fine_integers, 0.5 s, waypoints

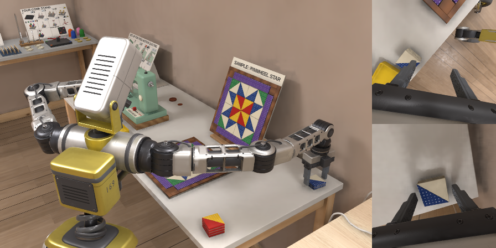R 411 -658 807, 0 0 -100, 72 -69 0, 74. L 369 180 902, 0 0 -100, -99 17 0, 74. Base. Camera -831 -671 1658, 82 35 -46, 37 -93 -4
41110,-65791,80708,-28852,-12355,44,7400,36902,18043,90220,-20276,23964,-41,7401,0,0,0

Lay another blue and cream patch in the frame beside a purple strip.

41209,-65786,80708,-28854,-12367,41,4900,36907,18045,90212,-20278,23963,-38,7401,1,-9,-2
